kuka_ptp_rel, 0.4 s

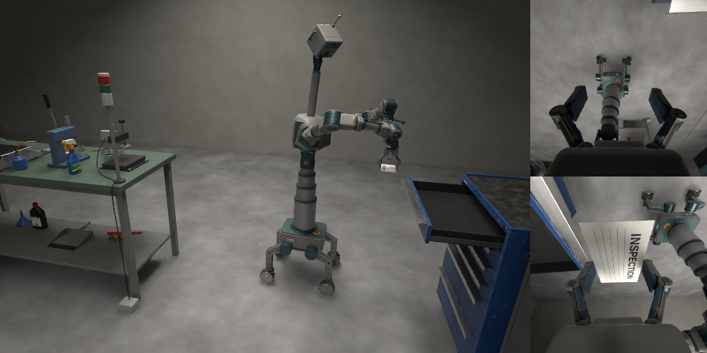R joints -33 131 31 89 139 -72 105, 512 -339 161, 0 30 -96, -100 0 0, 75. L joints 104 2 -66 74 92 -115 74, 487 -52 235, 0 0 -100, 0 -100 0, 96. Torso joints 305. Base. Camera 397 -2267 776, -28 89 -35, 95 30 1

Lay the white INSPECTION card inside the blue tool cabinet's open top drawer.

R: GRIP(71.0)
SET_base({forward 86.8, left -26.2, turn_left 1.69})
